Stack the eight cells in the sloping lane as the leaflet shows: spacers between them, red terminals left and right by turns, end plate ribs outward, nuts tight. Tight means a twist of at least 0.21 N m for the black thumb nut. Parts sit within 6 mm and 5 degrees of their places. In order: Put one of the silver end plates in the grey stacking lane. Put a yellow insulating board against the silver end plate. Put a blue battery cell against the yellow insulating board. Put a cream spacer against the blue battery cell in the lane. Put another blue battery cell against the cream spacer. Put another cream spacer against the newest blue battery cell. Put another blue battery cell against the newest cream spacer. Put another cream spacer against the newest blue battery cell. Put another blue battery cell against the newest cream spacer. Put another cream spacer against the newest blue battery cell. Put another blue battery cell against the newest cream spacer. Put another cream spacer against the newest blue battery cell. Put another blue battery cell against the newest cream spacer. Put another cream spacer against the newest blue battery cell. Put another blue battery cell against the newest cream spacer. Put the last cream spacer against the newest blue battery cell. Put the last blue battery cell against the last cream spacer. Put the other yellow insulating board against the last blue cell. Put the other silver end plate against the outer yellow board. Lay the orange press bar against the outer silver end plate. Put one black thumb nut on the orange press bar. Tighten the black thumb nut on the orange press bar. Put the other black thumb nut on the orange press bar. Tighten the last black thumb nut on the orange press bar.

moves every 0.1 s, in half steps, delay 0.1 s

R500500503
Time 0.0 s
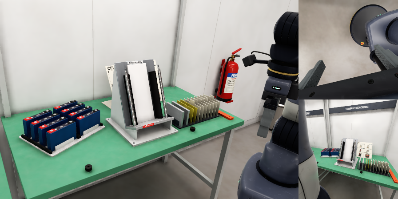C523 R581572384500600500554500584110e643512440

B503502497
B511507489
B523515477
R494500501 B533521467
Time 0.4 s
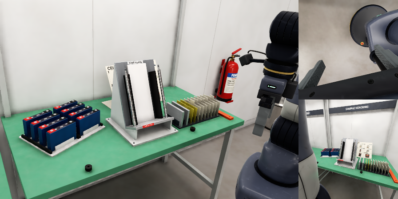C523 R577572385500600500556500583110e641512440

B542526459
B548530452
B552532448
B553532448
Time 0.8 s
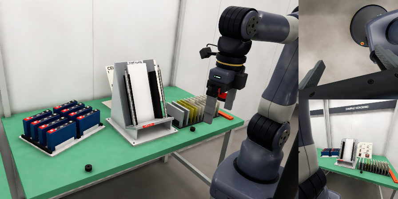C523 R549572396500600500566500575110e623512442

B552532448
B548529452
B542526458
B532520468
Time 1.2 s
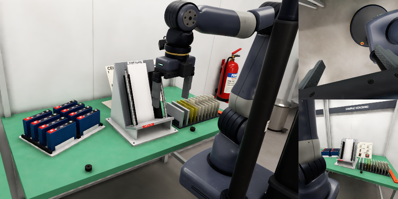C523 R520572413500600500577500564110e600512447

B522514478
B511507489
hold
hold
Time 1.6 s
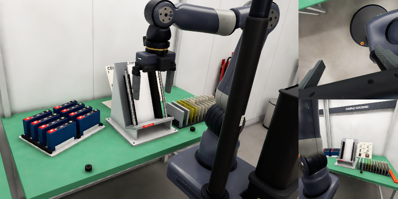C523 R510572420500600500580500560110e589512451

hold
hold
hold
hold
R505506514502500501500
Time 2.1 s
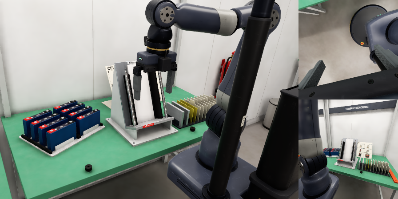C523 R510572420500600500580500560110e589512451

R506514531503500503500
R513520551507500506500
R518528569509500507500
R521536583510500507500
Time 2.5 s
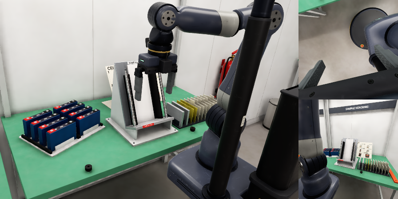C523 R512575426498600503580500560110e593513451

R520538586512500508500
R522540587512500510500
R522540587512502510500
R523540589512502508500
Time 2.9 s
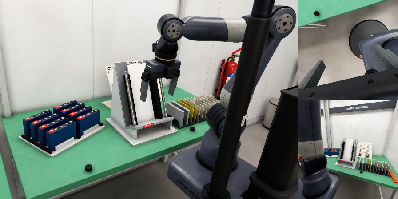C523 R516584444492599510580500560110e603515451

R521538589512500508500
R519538588514500510500
R519538590514500510500
R519538590514500508500
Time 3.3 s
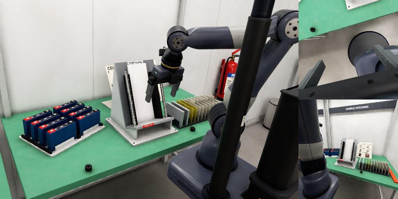C523 R520592462486597519581500559110e611517444

R519538590512500508500
R519538588512500508500
R521538589512502508500
R520538591514502510500
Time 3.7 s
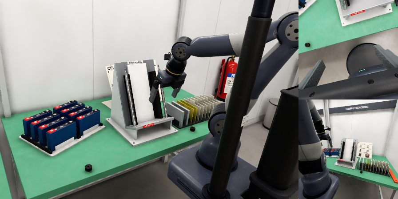C523 R524601482480594527580500559110e609517435

R517538594514500510500
R518538592512500508500
R519540588512502508500
R520540584512502508500
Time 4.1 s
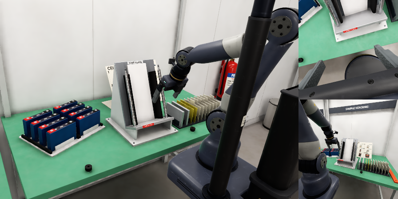C523 R528609501474590535581500559110e598515431

R520534576512500508500
R516524561509500507500
R512514541507502504500
R504506522
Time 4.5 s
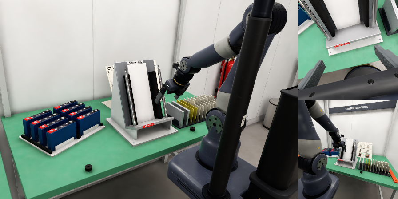C523 R532616516469586541581501559110e586512438

hold
hold
hold
R507500510500498500500
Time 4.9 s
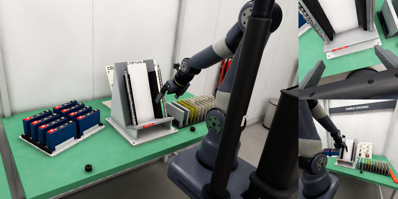C523 R532617519469585543581500558110e585512440

R516498525502494501500
R527498545502492499500
R535500560504490499500
R543500568504488499500
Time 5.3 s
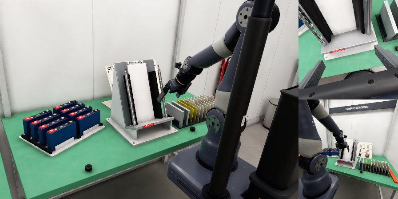C523 R535617524468584543579499561110e583512442

R548500574504486499500
R549500578507486498500
R548502582507486498500
R548500582507486498500
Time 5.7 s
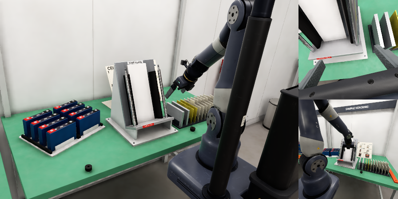C523 R545617540464583542573497569110e579512453

R548498582505486497500
R546498581505486497500
R544500581507486498500
R534502578506486500500
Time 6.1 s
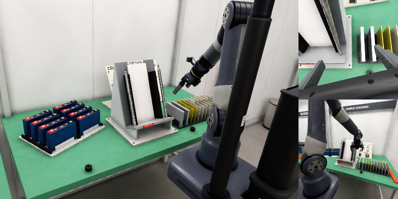C523 R555617558460582541565493576110e580514469

R524504579508484500500
R501506579511480499500
R482506578511478499500
R465510580513474499500
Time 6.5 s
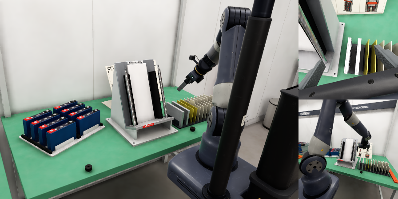C523 R560618575455580540554488583110e582520484

R458512578514474502500
R455512579514474502500
R455510581515472500500
R453510580515472500500
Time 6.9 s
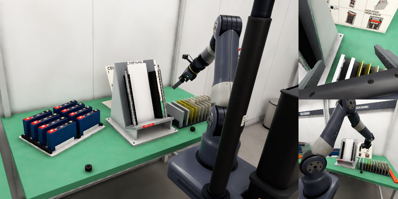C523 R551620592447576538537481591110e581529500

R455510579514474502500
R456512575514474502500
R463514566512476501500
R472510550510482501500
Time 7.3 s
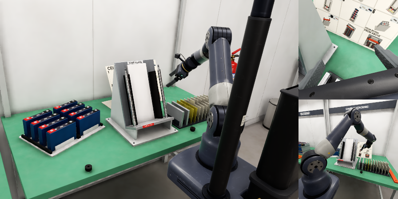C523 R541623610440573533518472594110e578542515

R483504533508490502500
R492498514504496501500
hold
hold
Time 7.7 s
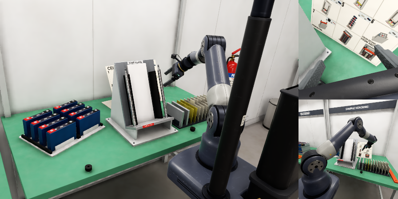C523 R537625618436571531509467594110e577551522

hold
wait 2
R501496496
hold
hold
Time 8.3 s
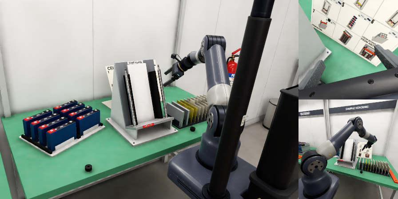C523 R537625618437571531509467594110e577550521

hold
R504500493498504499500
R508500486495508496492
R515500477490514493500
R518502472486520490485
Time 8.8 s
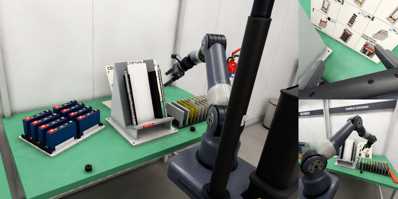C523 R538625616439573531512469594106e577549520

R521500469483524487500
R524500467481526486493
R527502464481526486500
R525502463481526486493
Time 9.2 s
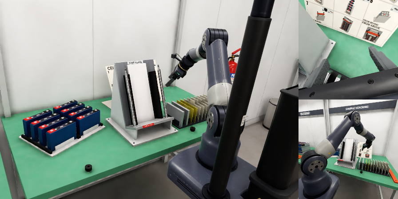C523 R543626609452582531527480594088e576542515

R525502463481526486500
R525502463483526487494
R525500461483526487500
R523502461481526486491
